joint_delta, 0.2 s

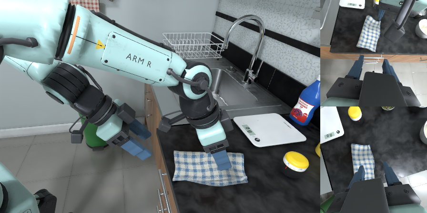R joints 35 4 -2 93 -24 38 27, 313 -564 964, 28 -37 -89, -81 -59 -1, 55. L joints -72 50 -5 81 -43 28 42, 232 -397 964, 40 -54 -74, -81 -59 0, 56. Torso joints 267. Camera -34 -604 1312, 70 44 -57, 55 -83 4

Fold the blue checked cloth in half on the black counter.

R498495502503497507502500 L502494502506502503498500
